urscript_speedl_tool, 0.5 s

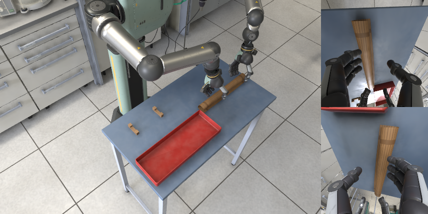R 290 1031 864, 28 96 -1, -73 22 65, 61, tips 0 -40 145, 23 38 147, 0 39 147, -23 39 147. L 432 1028 989, -3 96 -28, 55 -22 -80, 61, tips 0 40 145, 23 -39 147, 0 -39 146, -23 -39 146. Base. Camera 1112, 0 80 60, 100 0 0

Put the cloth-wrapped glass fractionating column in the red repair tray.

speedl(in_tool([0.018, 0.016, 0.008, -0.36, 0.16, 0.28]), a=5) # right
rq_move(130) # right
set_thumb([0.000, 0.000, 0.000]) # right
set_index([0.000, 0.000, 0.000]) # right
set_middle([0.000, 0.000, 0.000]) # right
set_ring([0.000, 0.000, 0.000]) # right
speedl(in_tool([0.017, -0.018, 0.008, 0.35, 0.17, -0.26]), a=5) # left
rq_move(129) # left
set_thumb([0.000, 0.000, 0.000]) # left
set_index([0.000, 0.000, 0.000]) # left
set_middle([0.000, 0.000, 0.000]) # left
set_ring([0.000, 0.000, 0.000]) # left
set_base([0.000, 0.000, 0.000])
